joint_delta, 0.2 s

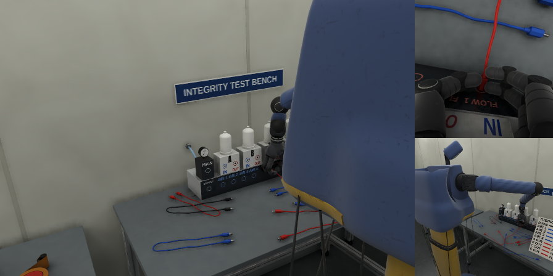R joints 79 51 -113 88 -54 -10 37, 768 -429 47, 10 0 -100, 0 100 0, 4, tips 0 -15 159, 15 11 159, -15 12 161. Torso joints 934. Base. Camera -361 719 799, 79 -52 -32, -57 -82 -6

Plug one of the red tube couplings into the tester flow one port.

R501496501491501504497496t500520487i500486492m500481489 B500500500
